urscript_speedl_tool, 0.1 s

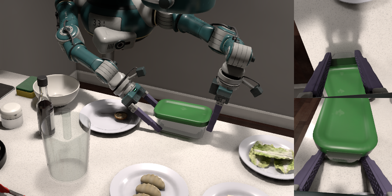R 85 658 969, 78 57 -27, -33 0 -95, 74. L 231 619 918, -16 99 6, -33 0 -95, 49. Camera 673, 3 51 86, 100 -6 0

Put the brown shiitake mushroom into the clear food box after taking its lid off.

speedl(in_tool([0.000, 0.000, 0.000, 0.00, 0.00, 0.00]), a=5) # right
rq_move(64) # right
speedl(in_tool([-0.005, 0.005, -0.014, 0.00, 0.00, 0.00]), a=5) # left
rq_move(131) # left
